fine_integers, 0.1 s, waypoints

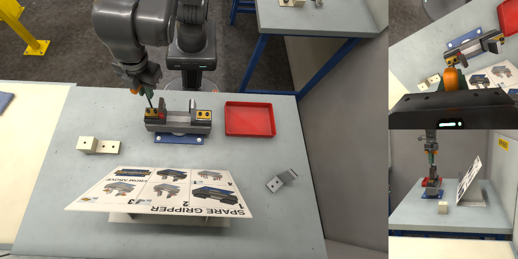R 519 -128 254, 0 0 -100, 36 93 0, 17. Camera 830 10 719, -39 1 -92, -1 100 2
51896,-12831,25439,5741,30879,-33,1695

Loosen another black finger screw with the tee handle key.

53843,-17844,24698,9481,29966,-5,0
